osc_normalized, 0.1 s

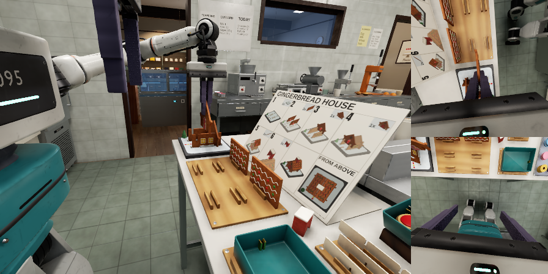R 303 36 1173, 0 0 -100, 0 -100 0, 128. L 490 343 1053, 0 -1 -100, -99 -13 0, 6. Camera 382 -320 1193, 15 93 -33, 99 -16 2

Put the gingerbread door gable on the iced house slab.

[0.000, 0.000, 0.000, 0.000, 0.000, 0.000, -1.00, -0.020, 0.076, 0.014, 0.000, 0.000, 0.000, 0.92]
